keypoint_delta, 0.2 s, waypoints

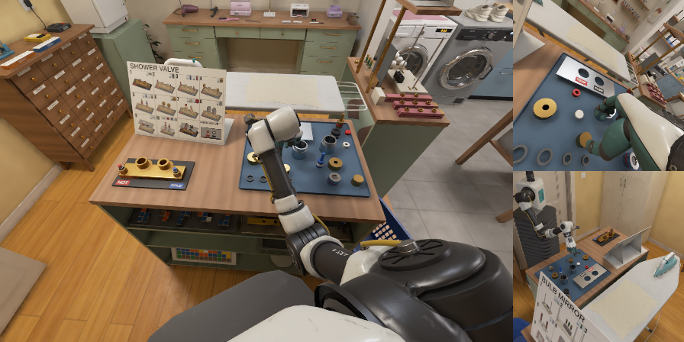R 92 523 524, 0 100 0, 35 0 94, 46, tips 15 17 125, 24 77 125, 6 78 125, -10 40 66, -21 39 59. Base. Head -25 50. Camera 643, 0 77 63, 100 0 0

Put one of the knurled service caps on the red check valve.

R524545490505499492496500508t500496500i500503500m500503500r500500499l500500499 B500500500 E504499
